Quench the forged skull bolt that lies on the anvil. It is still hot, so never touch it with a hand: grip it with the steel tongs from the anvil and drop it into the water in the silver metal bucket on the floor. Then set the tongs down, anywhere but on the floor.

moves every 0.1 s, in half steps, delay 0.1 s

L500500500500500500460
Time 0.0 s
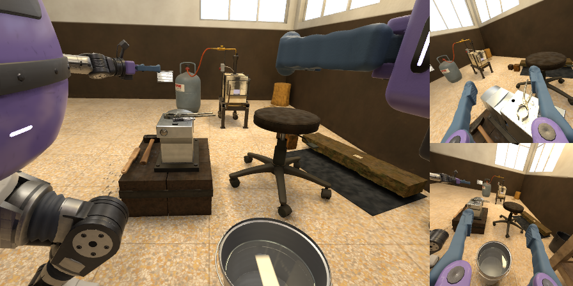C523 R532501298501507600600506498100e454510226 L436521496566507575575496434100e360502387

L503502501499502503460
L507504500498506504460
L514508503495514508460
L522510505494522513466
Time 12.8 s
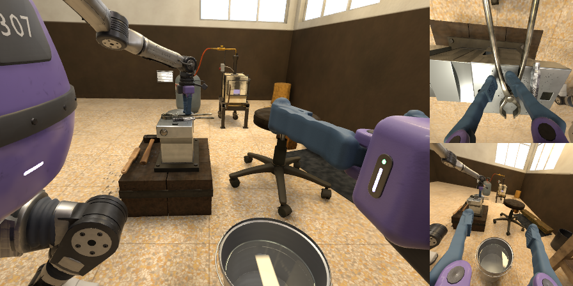C523 R532513298501507600600506498100e454522226 L471572507499600500541500409018e417489454

L500514500
L500506500500500500500
hold
L502500499
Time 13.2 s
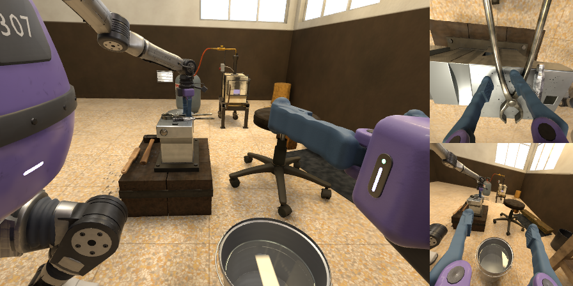C523 R532513298501507600600506498100e454522226 L471575507500600500541501409040e419490454

hold
L500500500500500500478
hold
hold
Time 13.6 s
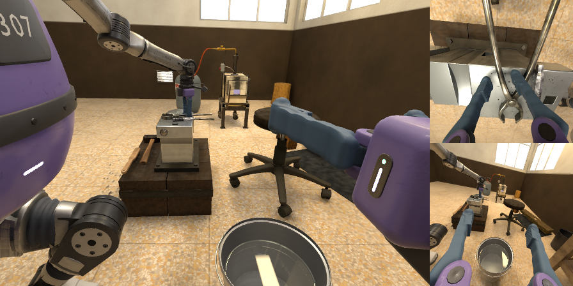C523 R532513298501507600600506498100e454522226 L471575507500600500541500409018e419490454

hold
L500502500
L500504500
L500504500500500500482
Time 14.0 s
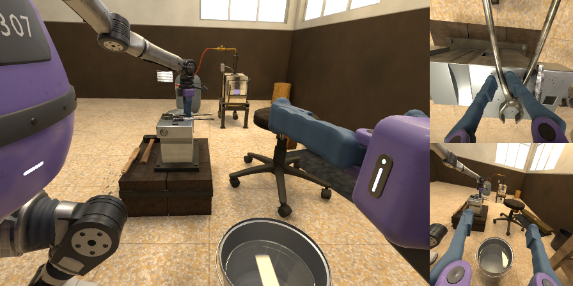C523 R532513298501507600600506498100e454522226 L471575507500600500541500409018e419490454

hold
hold
L500502500
hold
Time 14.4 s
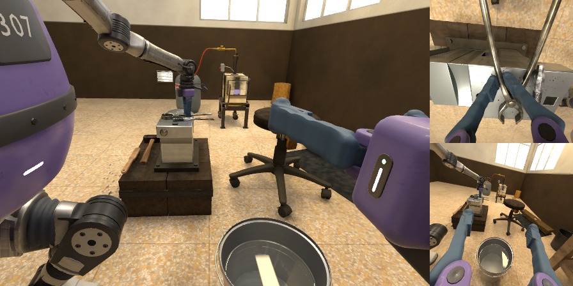C523 R532513298501507600600506498100e454522226 L471575507500600500541500409010e419491453

hold
hold
hold
hold
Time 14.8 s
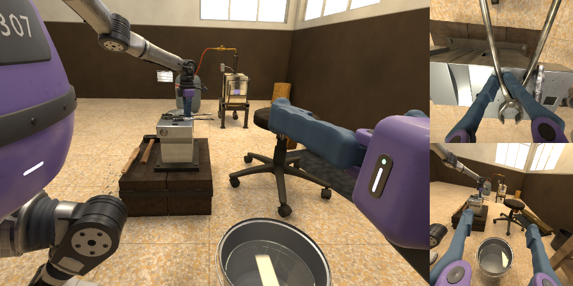C523 R532513298501507600600506498100e454522226 L471575507500600500541500409010e419491453

hold
L500496500
L500488500
L500478500
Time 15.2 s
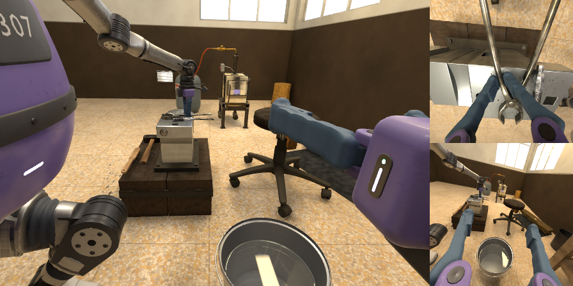C523 R532513298501507600600506498100e454522226 L471575507500600501541501409010e418490454

L500470500e487492506
L500472500
L502478499
L500484500
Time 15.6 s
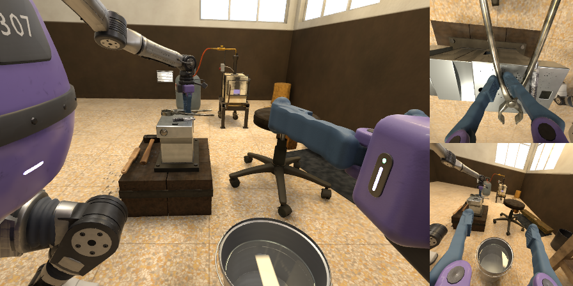C523 R532513298501507600600506498100e454522226 L471570507500600501541501409010e416489455

hold
hold
hold
L511496498500498500500
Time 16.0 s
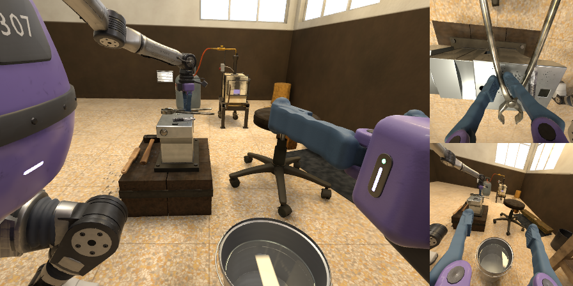C523 R532513298501507600600506498100e454522226 L471569507500600501541501409010e415488455

L524496497
L541496493501494497500
L555494489502492496500
L561494487502492496500
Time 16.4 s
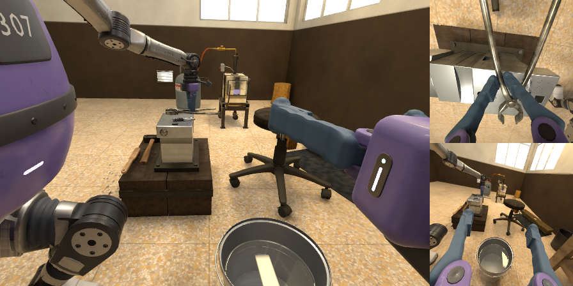C523 R532513298501507600600506498100e454522226 L477569506501600501544500410010e419489454

L562494489502492496500
L561494487502492496500
L558494487503492498500
L544496491503494498500
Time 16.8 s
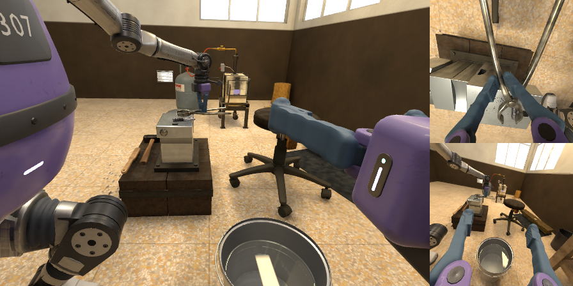C523 R532513298501507600600506498100e454522226 L492568503503600504550501413010e432491451

L527500494
L511506498
L504510500
L500516500
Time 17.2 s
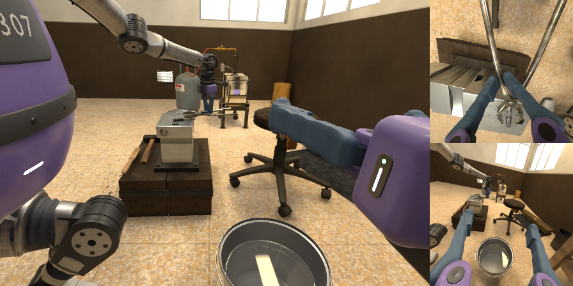C523 R532513298501507600600506498100e454522226 L496570502504600505551502414010e436491449

L499518498
L496516498
L492510498
L482504495498504501500
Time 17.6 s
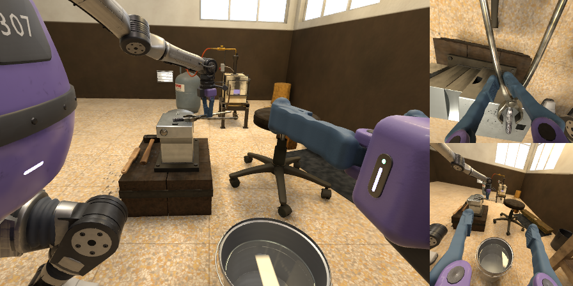C523 R532513298501507600600506498100e454522226 L496573502504600505551502414010e438492448

L474500493497508502500
L469500492497510502500
L469500492497508502500
L467500490497508502500
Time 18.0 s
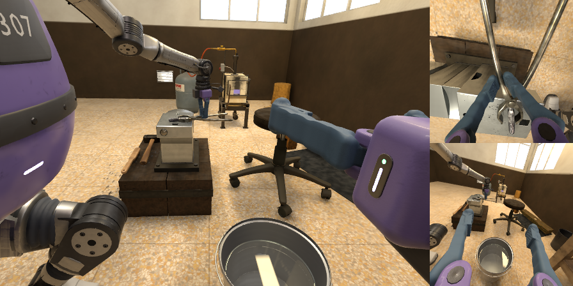C523 R532513298501507600600506498100e454522226 L490574500503600503546501411010e431493450

L466498491497510502500e462504508
L467498490497508502500
L470500490498508504500
L471498492499508503500
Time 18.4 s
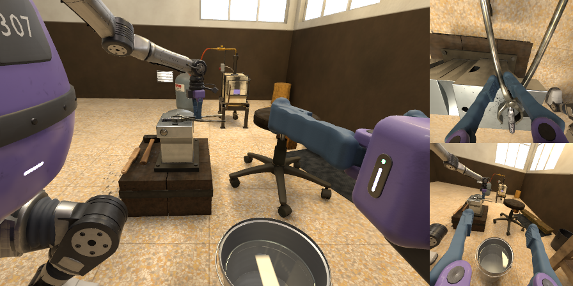C523 R532513298501507600600506498100e454522226 L483575498502600501540500409010e423493451

L471498492498506501500
L471500492498506501500
L474500493498506501500
L480500494498506501500
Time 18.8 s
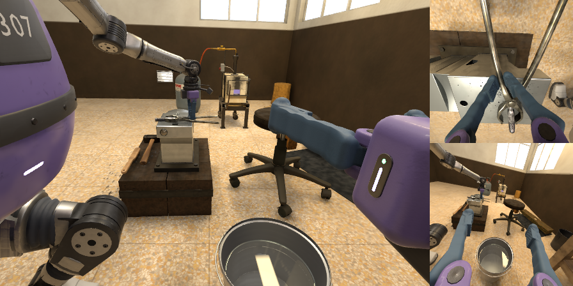C523 R532513298501507600600506498100e454522226 L476575496501600501535500406010e414491453

L486498497
L494498499
hold
hold
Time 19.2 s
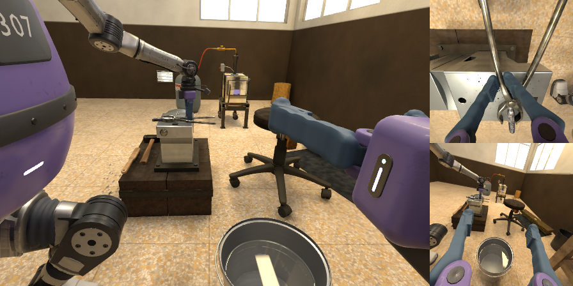C523 R532513298501507600600506498100e454522226 L474575496500600500534500406010e412491454

L500502500500500500515
L500500500500500500508
hold
hold
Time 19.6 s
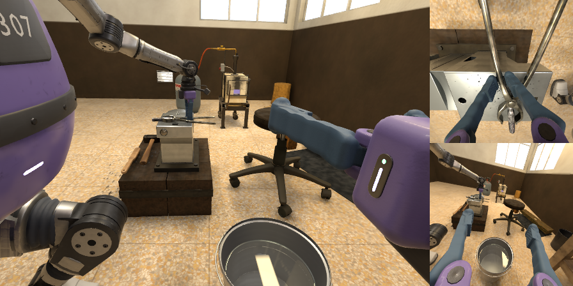C523 R532513298501507600600506498100e454522226 L474575496500600500534500406018e412491454

L499502498
hold
hold
L500500500
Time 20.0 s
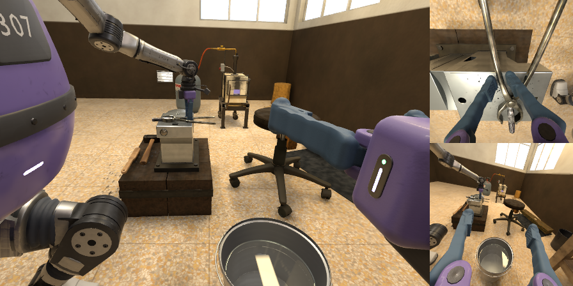C523 R532513298501507600600506498100e454522226 L474575496501600500534500406018e412491454

L500494500
L500484500
L502476499
L502472499500502500500
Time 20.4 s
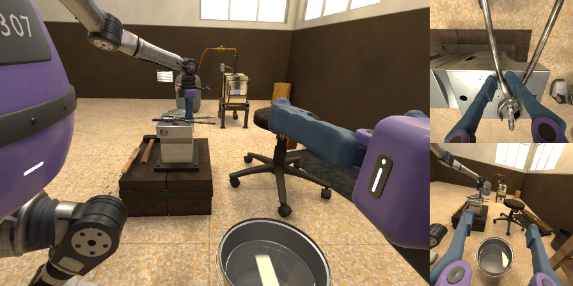C523 R532513298501507600600506498100e454522226 L474573496501600500534500406018e412490454

L510476496500508500540
L522488490500518500540
L531496485501524502540
L536500482499528503540
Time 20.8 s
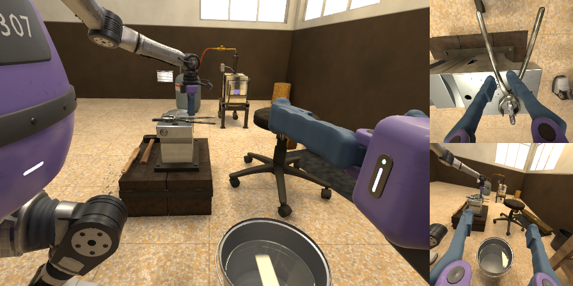C523 R532513298501507600600506498100e454522226 L477569494500600501525501403030e412487455

L534500483498528501540
L526500488500522500539
L515500493500512500500
hold
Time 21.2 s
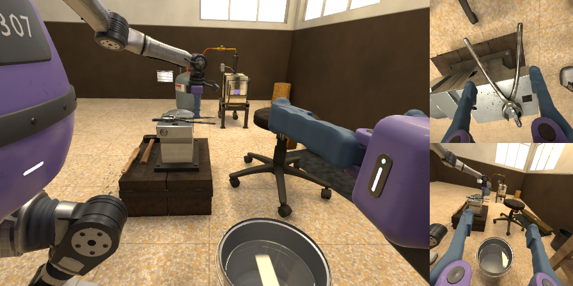C523 R532513298501507600600506498100e454522226 L484569491499600500507501400099e417489454

L502500499
hold
hold
L500508500
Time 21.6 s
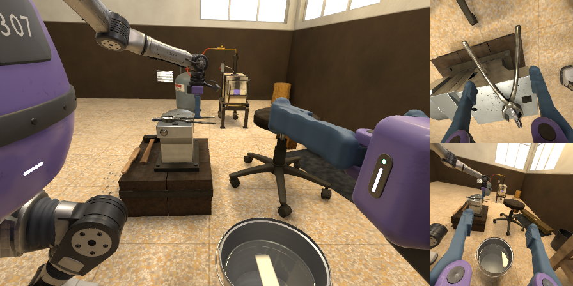C523 R532513298501507600600506498100e454522226 L484569491499600500506500400099e418490454

L500518500
L500528500
L499534503500500500480
L500536500
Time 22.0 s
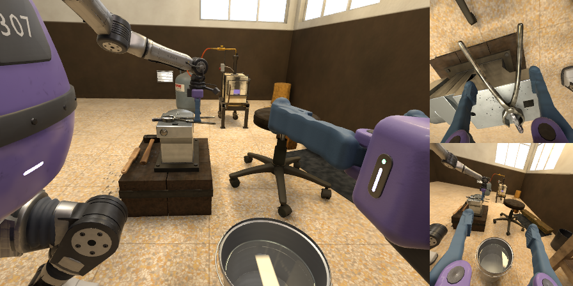C523 R532513298501507600600506498100e454522226 L484573491499600500506500400099e419491453

L500532500
L501520502502498499500
L499510503502496499488
L498502504
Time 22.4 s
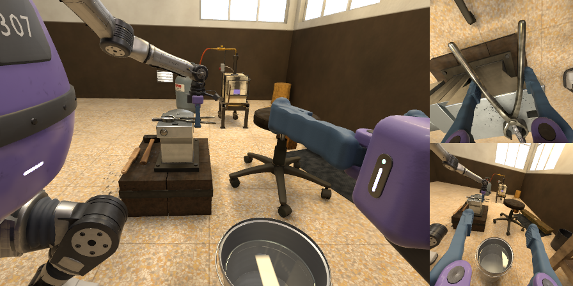C523 R532513298501507600600506498100e454522226 L485579491500600500507500400075e422495451

L499502503500498500460
L501500502500498500460
L500500500500498500460
L500500500500498500490
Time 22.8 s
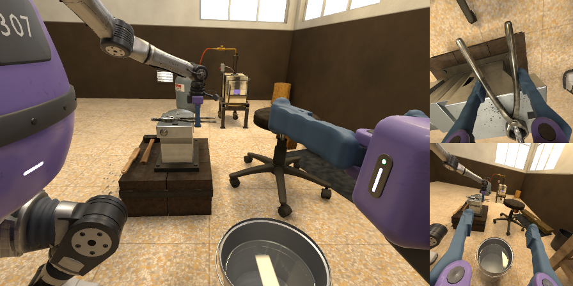C523 R532513298501507600600506498100e454522226 L484579492500600500509500400058e422495451

L500500500500500500490
L500500500500500500490
hold
hold
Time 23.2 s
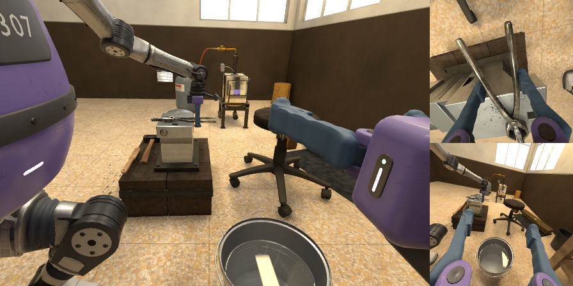C523 R532513298501507600600506498100e454522226 L484579492500600500509500400057e422495451

hold
hold
L500496500499500498500
L500492500500500496500
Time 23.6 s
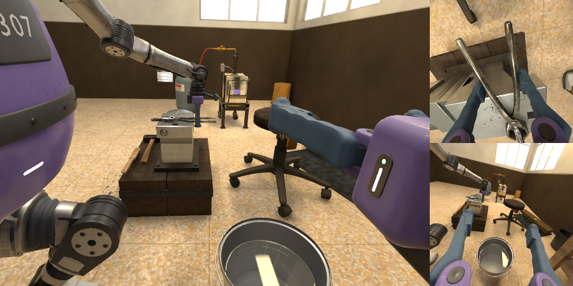C523 R532513298501507600600506498100e454522226 L484579492500600500509500400057e422495451

L503486501500500493500
L504480502502498492500
L504478502501500490500
L503478501501500490500e475494506
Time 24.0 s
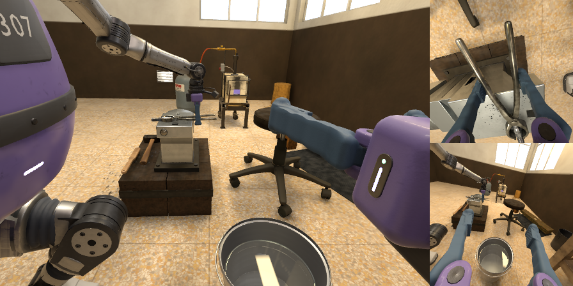C523 R532513298501507600600506498100e454522226 L485576492505600501510500400057e419493452

L503480501500500493500
L502486499
L502492499501500497500
hold
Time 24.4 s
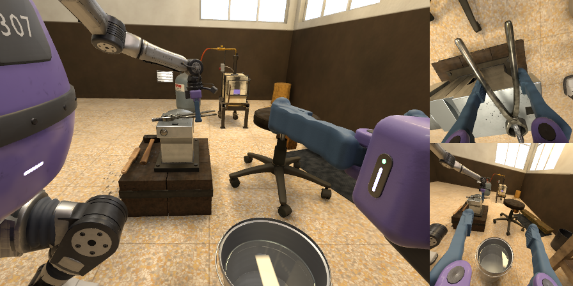C523 R532513298501507600600506498100e454522226 L485573492510599501509500400057e415492453

L500500500500500500500
hold
L500498500
hold
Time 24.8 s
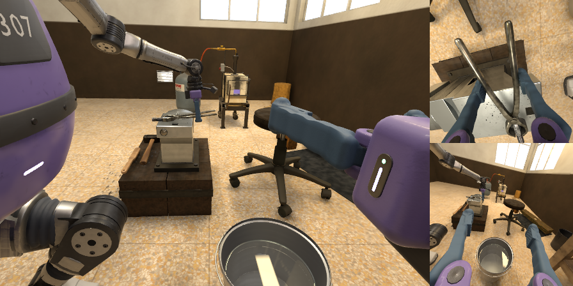C523 R532513298501507600600506498100e454522226 L485573492511599501509500400057e414492453

hold
hold
L500492500500500496500
L501482502501500490500
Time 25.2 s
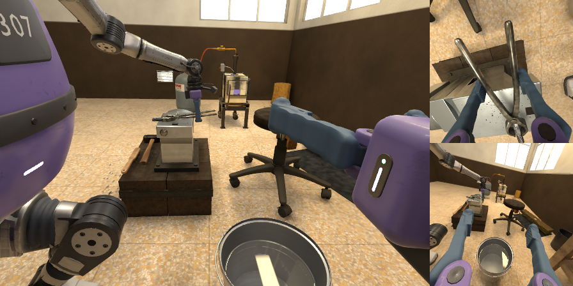C523 R532513298501507600600506498100e454522226 L485573492511599501509500400057e414492453

L504470502503498479500
L507458500502500470500
L506450498502502466500
L502450499504500465500e432484498
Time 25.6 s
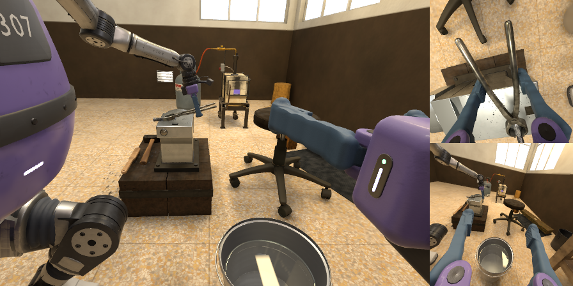C523 R532513298501507600600506498100e454522226 L486566492529596503510500400057e405488455

L499452498504500465500
L497452499502500463500
L494452502502500463500
L490456499504500462500
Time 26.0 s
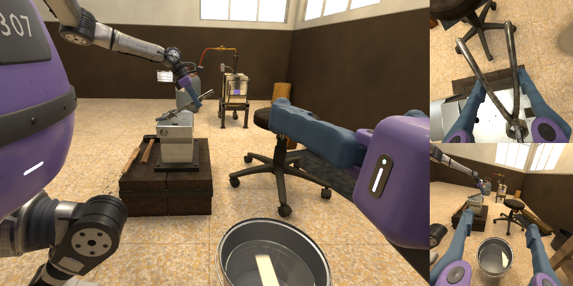C523 R532513298501507600600506498100e454522226 L485554492556583505509500400057e387487451

L487458499504500462500
L483460499502500463500
L480462498502500463500
L476464499502500463500
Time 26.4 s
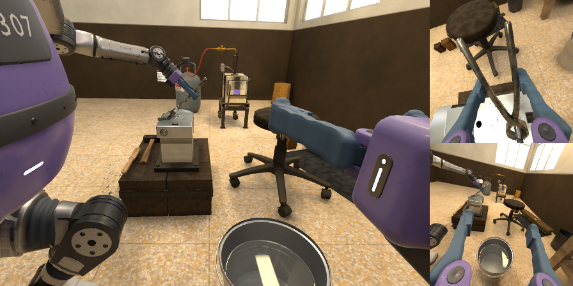C523 R532513298501507600600506498100e454522226 L482546492577563507509500400057e376496440

L470466498502500463500
L466470495505500463500
L461474494505500463500
L458476494502500463500
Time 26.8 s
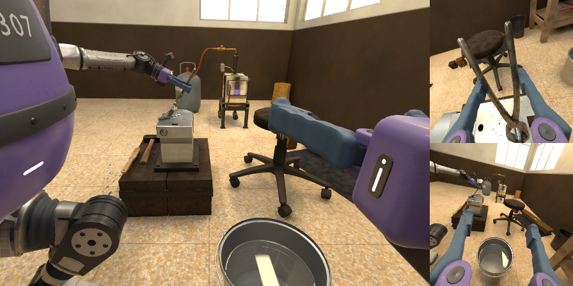C523 R532513298501507600600506498100e454522226 L475539491590542509509501400057e372505429

L456478495501500464500
L457478496502500466500
L462480496503500467500
L469480496503500472500
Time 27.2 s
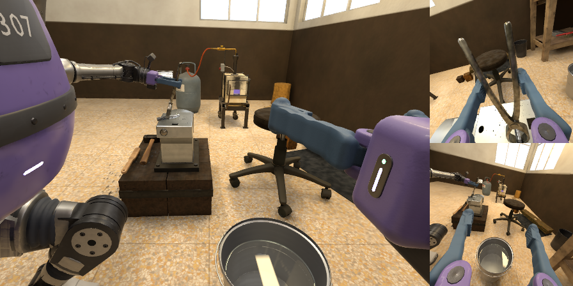C523 R532513298501507600600506498100e454522226 L465534490599514510510500400057e374517413

L477476498503500482500
L487474499501500490500
L494478499500502496500
L498484501
